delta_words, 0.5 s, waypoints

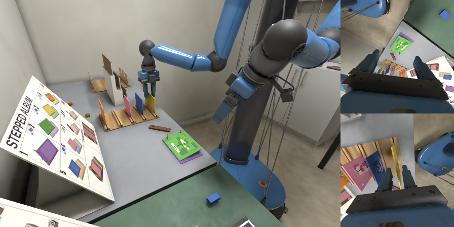R -100 356 805, 0 100 0, 87 0 49, 30. L 169 242 442, -27 91 32, -64 8 -76, 94. Base. Camera 458, 1 50 87, 100 -2 0

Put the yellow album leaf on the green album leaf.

R right 0 tipaway 0 close 30 L left 1 ccw 1 B500500500
